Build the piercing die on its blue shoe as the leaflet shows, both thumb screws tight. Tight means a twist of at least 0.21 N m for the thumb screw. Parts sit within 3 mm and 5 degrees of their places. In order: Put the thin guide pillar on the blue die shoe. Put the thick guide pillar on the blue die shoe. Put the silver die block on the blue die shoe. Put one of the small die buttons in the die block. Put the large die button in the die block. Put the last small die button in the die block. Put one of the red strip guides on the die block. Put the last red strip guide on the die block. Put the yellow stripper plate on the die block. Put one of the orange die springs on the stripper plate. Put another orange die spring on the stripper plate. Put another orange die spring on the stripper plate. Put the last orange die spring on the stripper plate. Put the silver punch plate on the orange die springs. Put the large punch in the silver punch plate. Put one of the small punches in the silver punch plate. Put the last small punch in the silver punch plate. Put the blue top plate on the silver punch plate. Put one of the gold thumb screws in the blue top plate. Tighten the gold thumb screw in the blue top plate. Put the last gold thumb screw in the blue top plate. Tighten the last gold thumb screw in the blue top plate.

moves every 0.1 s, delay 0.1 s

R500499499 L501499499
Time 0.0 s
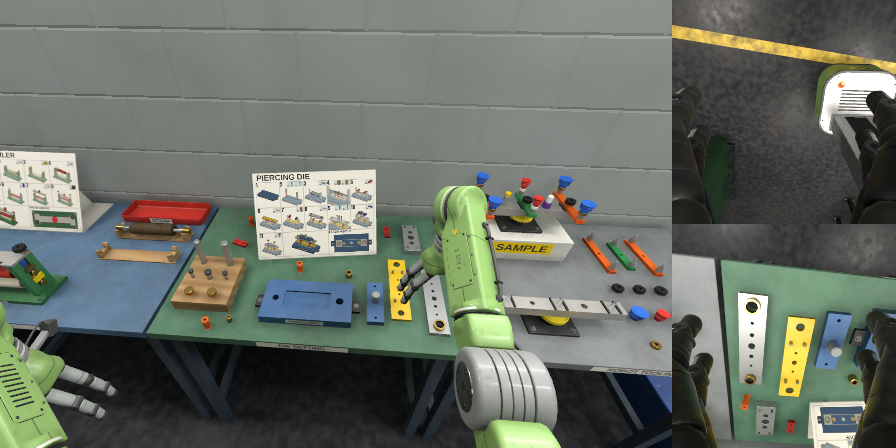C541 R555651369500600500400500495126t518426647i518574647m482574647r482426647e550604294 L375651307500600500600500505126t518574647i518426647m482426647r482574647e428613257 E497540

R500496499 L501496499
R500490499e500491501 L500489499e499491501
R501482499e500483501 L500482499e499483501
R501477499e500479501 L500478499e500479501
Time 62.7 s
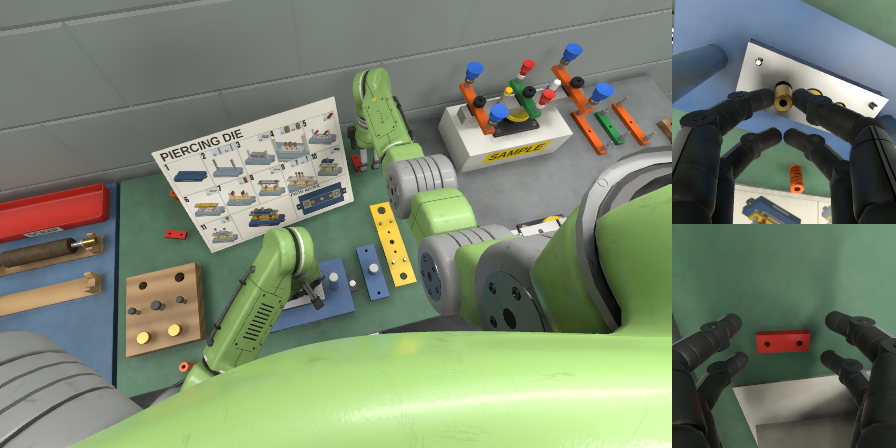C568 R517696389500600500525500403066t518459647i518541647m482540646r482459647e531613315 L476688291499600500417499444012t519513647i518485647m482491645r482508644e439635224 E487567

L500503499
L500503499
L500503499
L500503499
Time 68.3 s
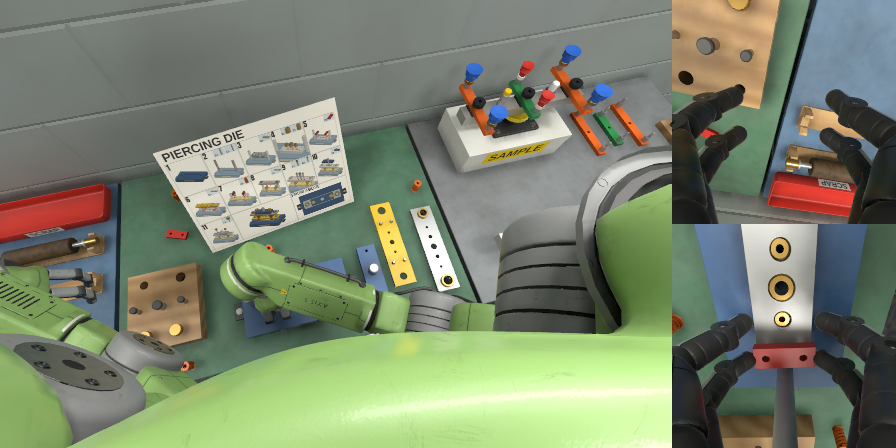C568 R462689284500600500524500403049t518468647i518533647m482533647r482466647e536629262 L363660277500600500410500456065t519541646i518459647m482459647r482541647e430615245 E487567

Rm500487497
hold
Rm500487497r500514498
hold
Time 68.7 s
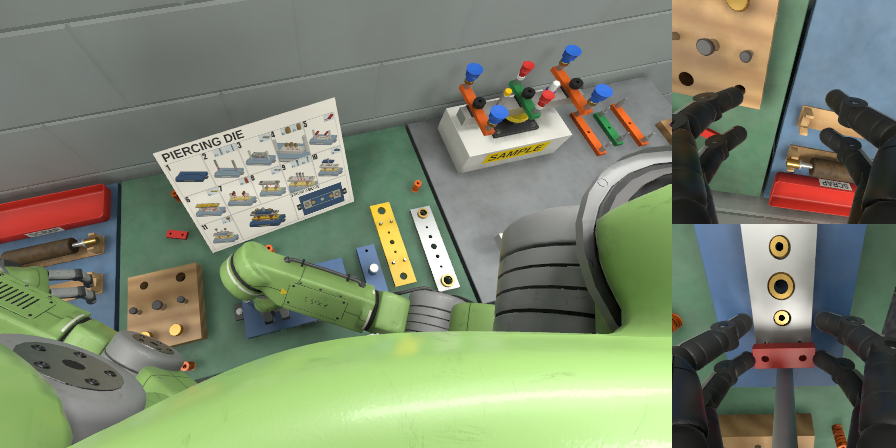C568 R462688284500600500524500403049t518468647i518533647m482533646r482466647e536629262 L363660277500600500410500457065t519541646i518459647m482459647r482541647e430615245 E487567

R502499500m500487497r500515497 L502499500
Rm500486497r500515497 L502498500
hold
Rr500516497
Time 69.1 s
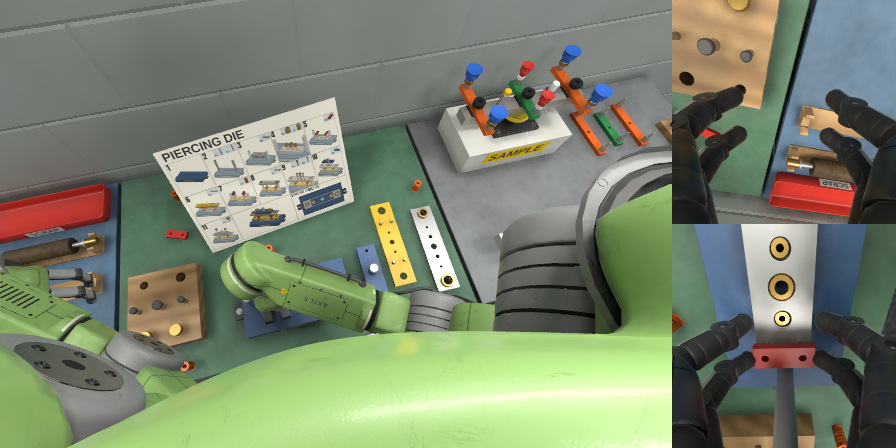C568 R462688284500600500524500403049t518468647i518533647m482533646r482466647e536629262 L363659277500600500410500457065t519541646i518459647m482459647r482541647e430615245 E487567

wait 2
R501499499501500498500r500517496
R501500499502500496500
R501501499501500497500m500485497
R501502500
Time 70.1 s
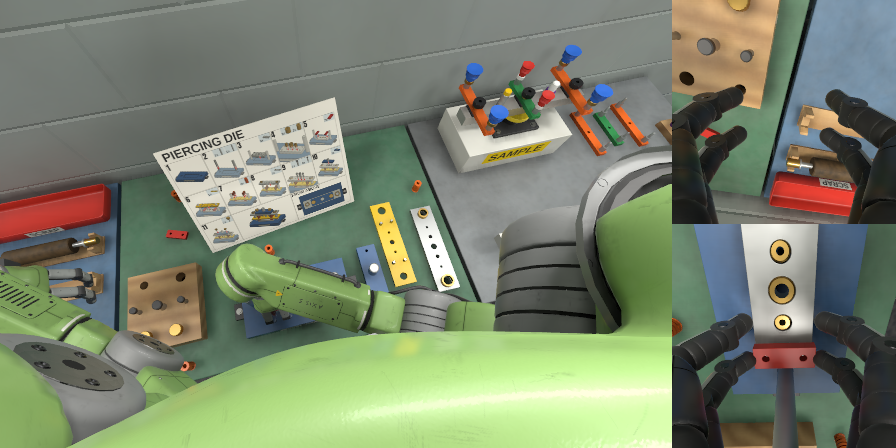C568 R463690284504600501524501403049t518468647i518533647m482533647r482467647e535629263 L363659277500600500410500457065t519541646i518459647m482459647r482541647e430615245 E487567

R501504499
R501503499
Rm500483497
L502499499
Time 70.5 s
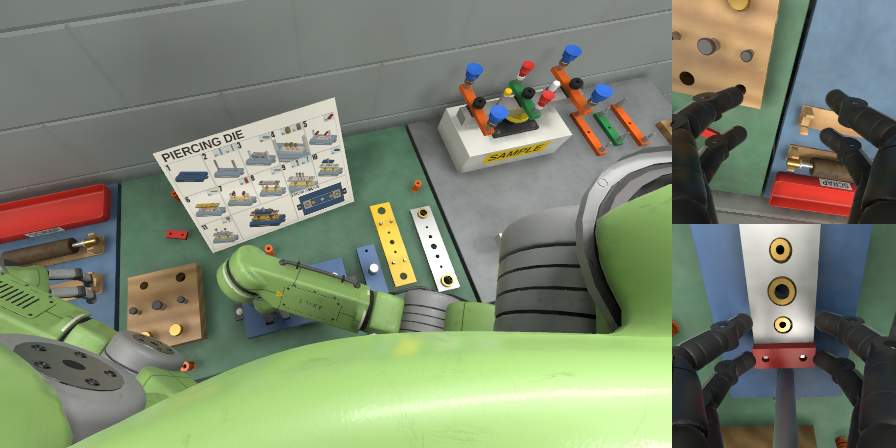C568 R463692284504600501524500403049t518468647i518533647m482533647r482467647e535630263 L363659277500600500410500457065t519541646i518459647m482459647r482541647e430615245 E487567

Rr500519496
hold
Rt500497500i500503500m500486497r500516496 L502500501
R501500499t500491500i500508500m500492498r500510497 L505505507500502500500
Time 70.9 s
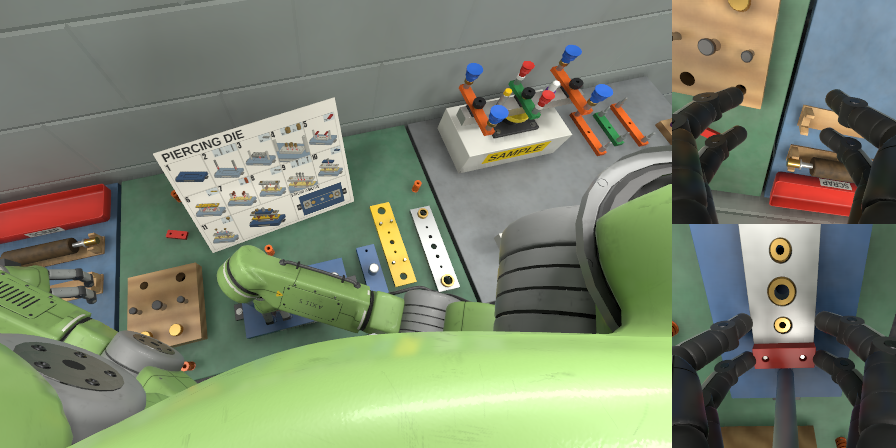C568 R462691284504600501524500403050t518467647i518533647m482533647r482467647e534630263 L363660277500600500410500457065t519541646i518459647m482459647r482541647e431615245 E487567

Rm500494498r500508497 L509512515500505501500
Rm500495499r500507498 L513519525500509501500
Rm500497499r500506499 L517524533501511500500
Rm500498499r500505499 L519528537501512500500
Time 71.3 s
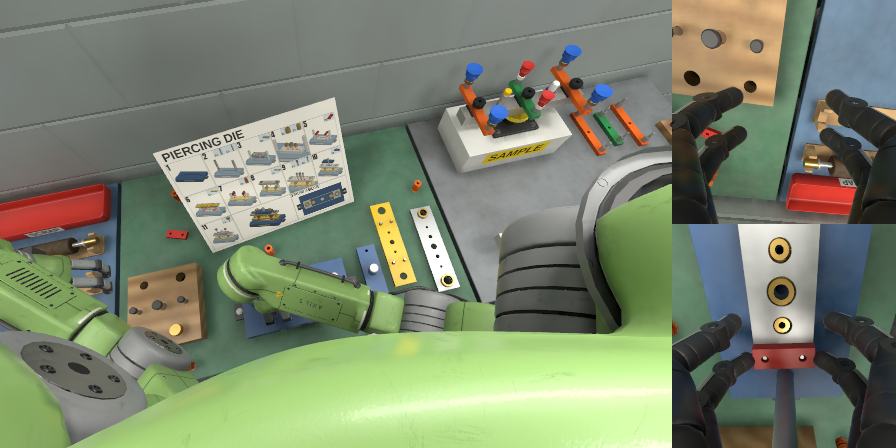C568 R462692284504600501524500403065t518459647i518540647m482534646r482466646e534630263 L368667287500600500405500467065t519541646i518459647m482459647r482541647e431619247 E487567

Rm500499499r500504499 L521531539500513500500
Rm500501500r500503500 L521531540501513500500
R502497499m500501500r500501500 L521531541501513500500
R502488500m500502500r500501500 L521531540501514501500
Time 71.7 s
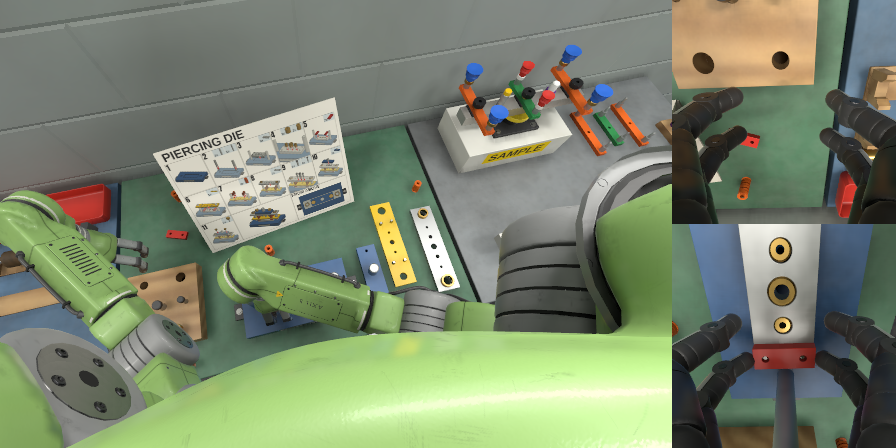C568 R463691284504600501524501403065t518459647i518540647m482535646r482465646e535630262 L376681305500600499401500486065t519541646i518459647m482459647r482541647e431624252 E487567

R502479502t500503500i500497500m500496500r500503500 L521530540502513501500
R505474508t500509500i500492500m500492501r500500501 L519527536502512500500
R508474516500501499500t500512500i500488500m500488501r500498501 L517523531501511500500
R513480529500503499500t500512500i500488500m500490501 L513517523501508500500
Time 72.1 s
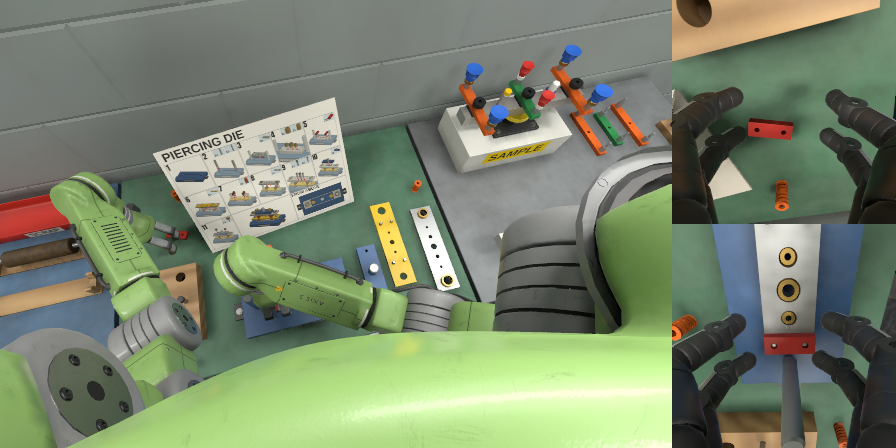C568 R464681288504600501524500403051t518467647i518534647m482529647r482466647e535627263 L383693320500600499400500504065t519541646i518459647m482459647r482541647e430626259 E487567

R517485539500504500500t500511500i500489500m500495500 L509511515501505500500
R521489545500504500500t500505500i500494500m500497500 L504505507
R524491548501505500500i500496499m500495499r500505499
R526491548501505499500t500508497i500486495m500485495r500517496
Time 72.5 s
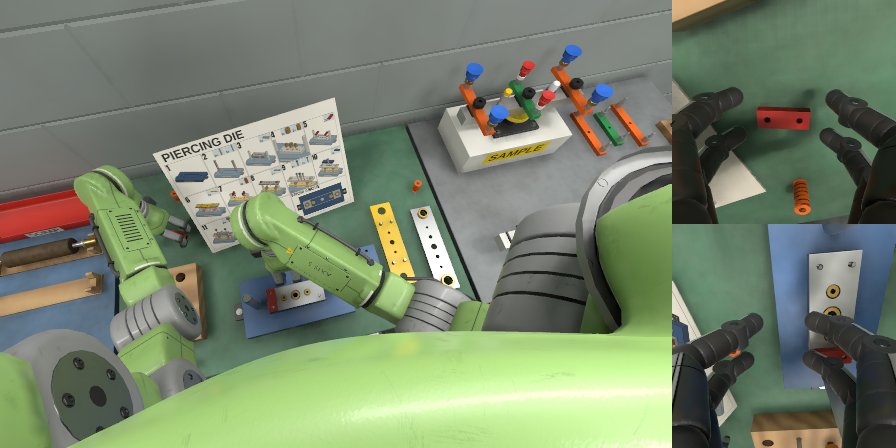C568 R472676306503600501517500402032t518476647i518524647m482522647r482465647e535624265 L385697325500600499400500509065t519541646i518459647m482459647r482541647e429627262 E487567

R527491548501505499500t500501500i500499500m500500499r500505500
R528490547501505500500i500502501m500504501r500503501
R530490546501505500500r500502502
R532490544500506500500
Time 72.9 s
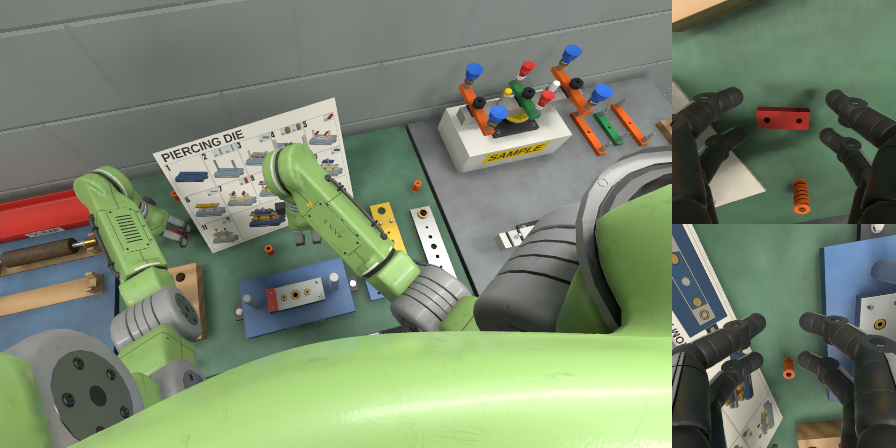C568 R484672327503600500510500401028t518478646i518522646m482521646r482474647e533622270 L385697325500600500400500509065t519541646i518459647m482459647r482541647e429627262 E487567

R534489543500506500500r500504500
R536488541501506500500
R539489538501506499500
R542488535501507499500
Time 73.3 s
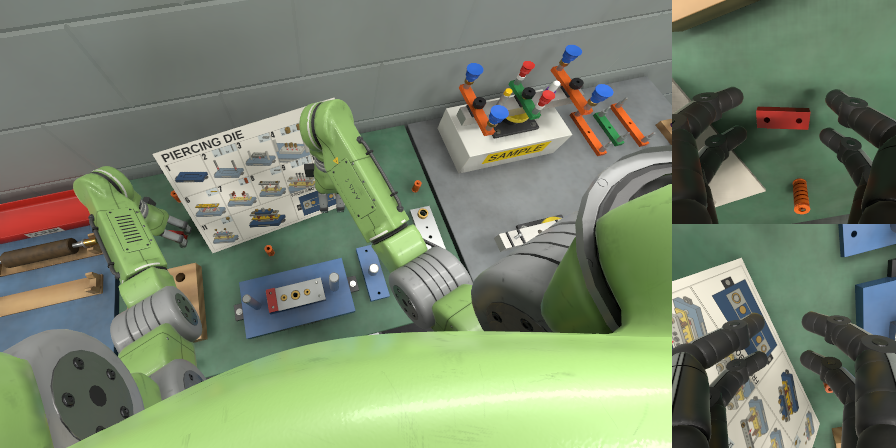C568 R499668344502600499501499400029t518477647i518522646m482522646r482477647e533619278 L385697324500600500400500509065t519541646i518459647m482459647r482541647e429627261 E487567

R543487531501507500500
R546487527501507500500
R549486523501507500500
R551486516501508499500e511488509 Le500501501
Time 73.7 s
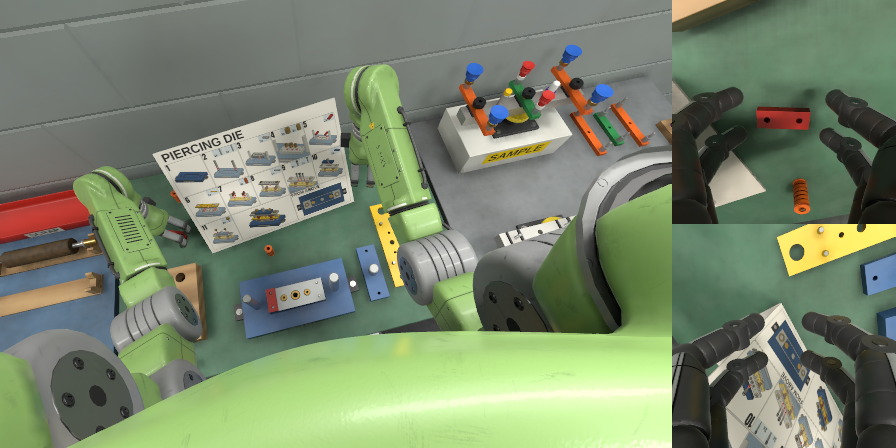C568 R518662357501600500491500400029t518477647i518522646m482522646r482477647e536616284 L385697324500600500400500509065t519541646i518459647m482459647r482541647e429627261 E487567

R552486511501508499500
R553486505500507500500
R554487500500507500500
R554487494500507499500
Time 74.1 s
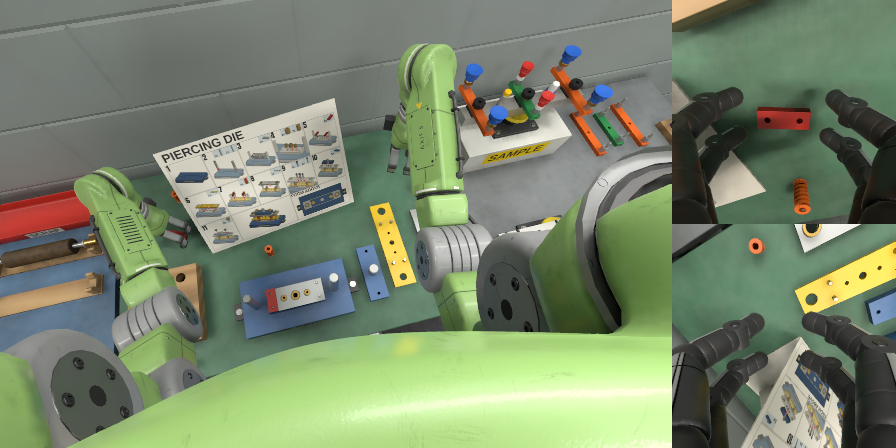C568 R540657360501600500480500402029t518477647i518522646m482522646r482477647e542612285 L385697324500600500400500509065t519541646i518459647m482459647r482541647e429628261 E487567

R553488489500507499500
R552488485500507500500
R551488481500507500500
R549489477500506499500e510499491
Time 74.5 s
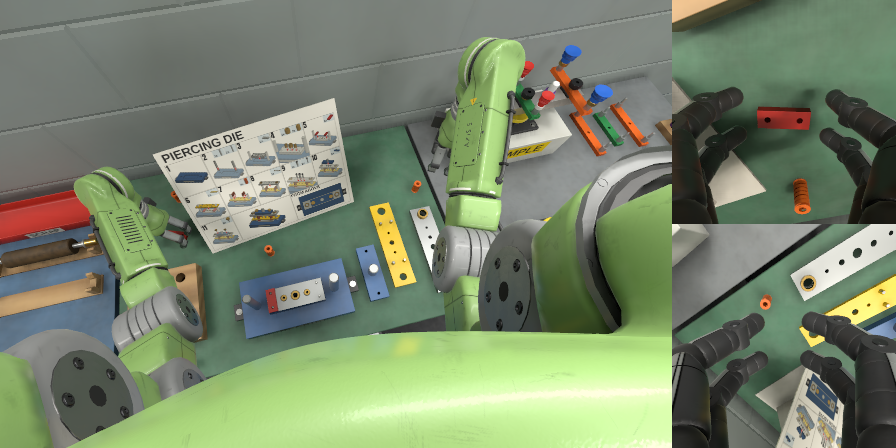C568 R563652354500600500469500405029t518477647i518522646m482522646r482477647e547609281 L385697324500600500400500509065t519541646i518459647m482459647r482541647e429628261 E487567

R548490474500506499500e509504492 Le500498500
R547493472499506500500
R547496470499505500500
R545499468499505500500e507501490
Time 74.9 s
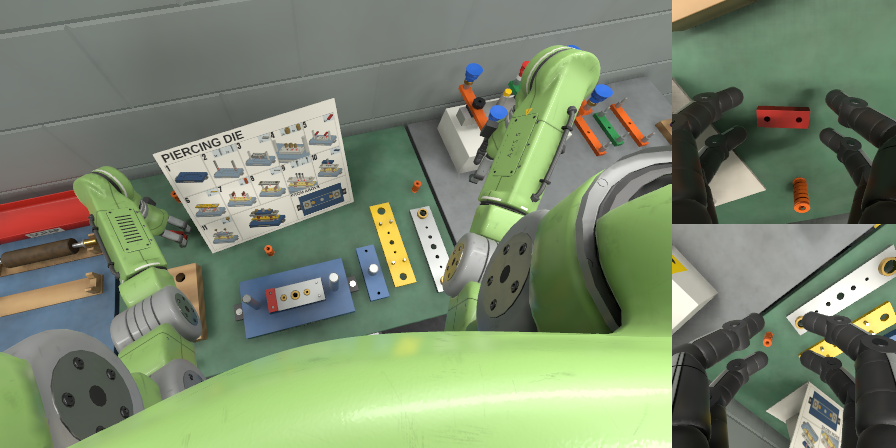C568 R583648343500600500461500408029t518477647i518522646m482522646r482477647e551609277 L385697324500600500400500509065t519541646i518459647m482459647r482541647e429627261 E487567

R544500466500505499500
R543501465500505499500
R541501464499505500500e508503494 Le500499501
R538502466499504500500
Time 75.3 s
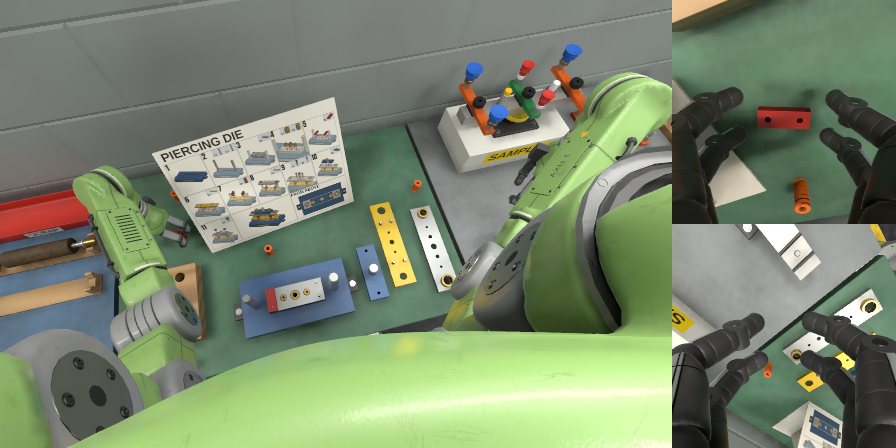C568 R602648329499600501455500411029t518477647i518522646m482522646r482477647e554609273 L385696325500600500400500509065t519541646i518459647m482459647r482541647e429627261 E487567

R533503470499503499500
R524504477499502499500
R516504484500502499500
R508503492
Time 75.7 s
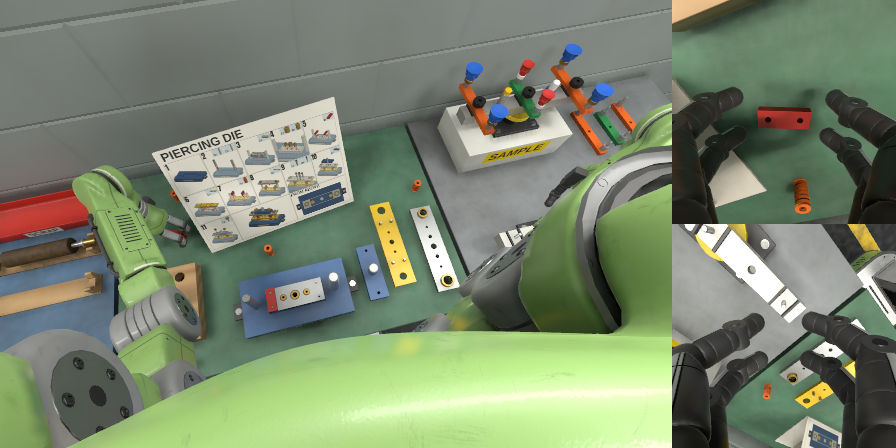C568 R613650319500600501451500413029t518477647i518522646m482522646r482477647e556610272 L385696325500600500400500509065t519541646i518459647m482459647r482541647e429626261 E487567

R502501497
hold
hold
hold
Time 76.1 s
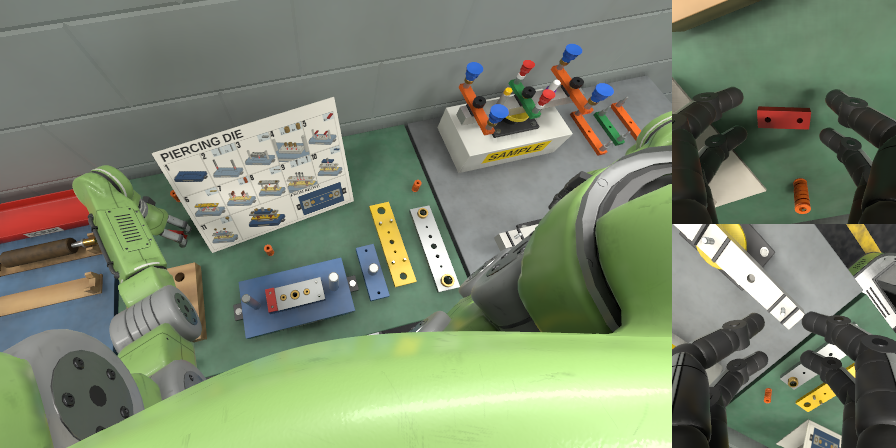C568 R613650318500600500451500413029t518477647i518522646m482522646r482477647e556610272 L385696325500600500400500509065t519541646i518459647m482459647r482541647e429626261 E487567

hold
R499500498 L499500499
hold
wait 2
R500499499 L500506499
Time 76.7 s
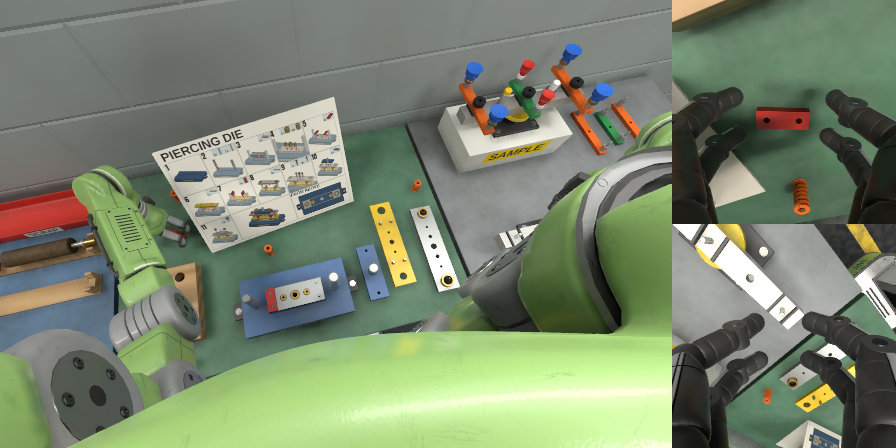C568 R613650318500600500451501413029t518477647i518522646m482522646r482477647e556610271 L385696325500600500400500509065t519541646i518459647m482459647r482541647e429626262 E487567

L500513499501501500500
L500515499
L500513499t500497500i500503500m500503500r500497500
L500509499t500495500i500505500m500505500r500495500
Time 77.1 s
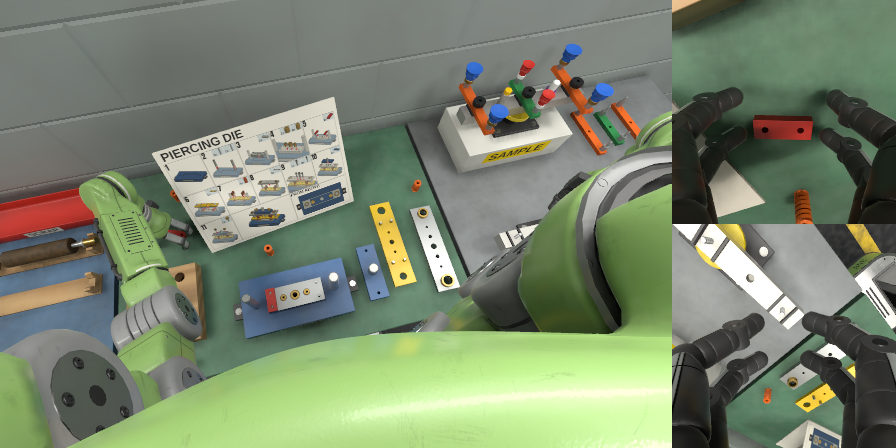C568 R613650318500600500451500413029t518477647i518522646m482522646r482477647e556610272 L385702325500600500400500510064t519540646i518460647m482459647r482540647e428628262 E487567

L501505499t500495500i500505500r500495500
L500502499t500495500i500505500m500505500r500495500
Lt500496500i500505500m500505500r500495500
Li500505500
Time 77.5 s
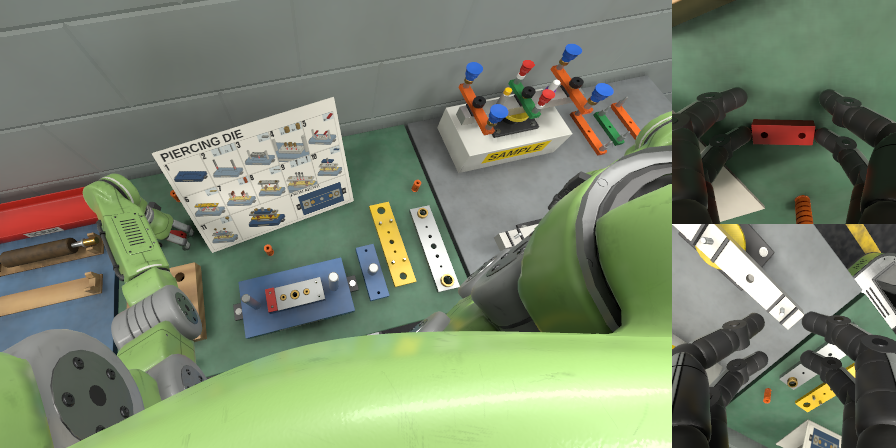C568 R613650318500600501451500413029t518477647i518522646m482522646r482477647e556610272 L385703325500600501400500510054t519534647i518463647m482464647r482535647e428628262 E487567

Lt500495499i500508499m500508499r500492499
Lt500490498i500516497m500517497r500483497
Lt500487497i500519496m500522495r500479495
Lt500504501i500496501m500503500r500499500
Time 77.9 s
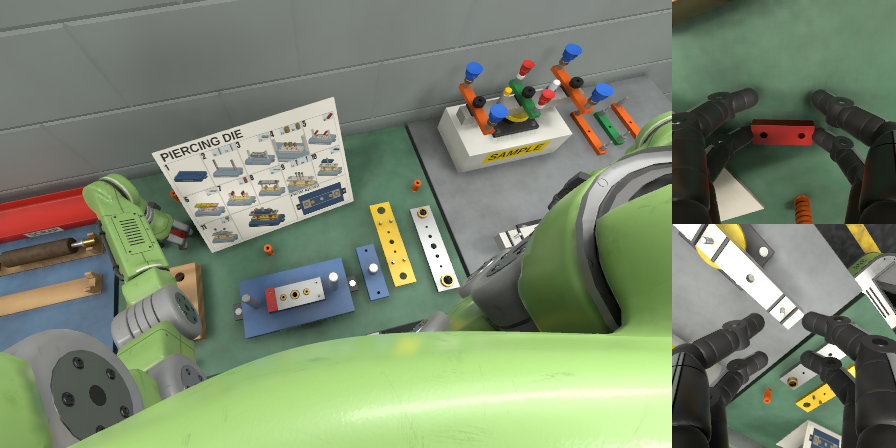C568 R613650318500600500451500413029t518477647i518522646m482522646r482477647e556610272 L385703325500600501400500510029t519524645i518478644m482466646r482533646e428628262 E487567

hold
Lm500503500
L501501498m500504500r500497500
L501499498
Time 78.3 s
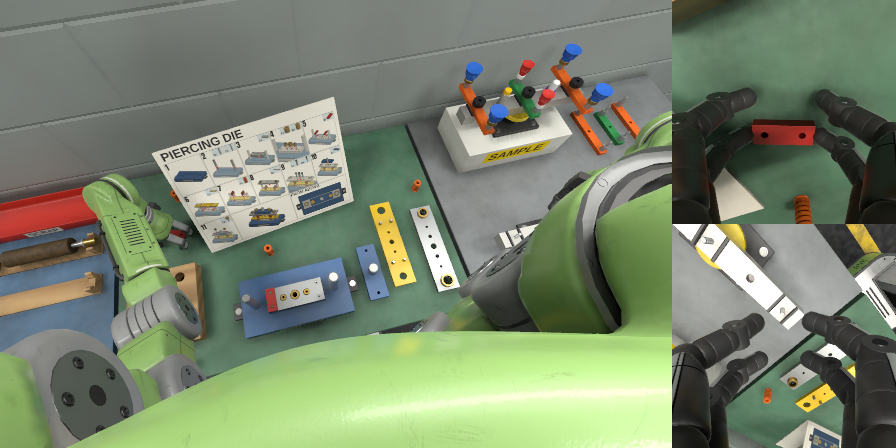C568 R613650318500600500451500413029t518477647i518522646m482522646r482477647e556610272 L385703325500600501400500510047t519532647i518469646m482466647r482535647e428628262 E487567

L501496498r500496500
L503489496500501500500m500505500r500495500
L506482492500503500500
L512475487500506500500r500494499
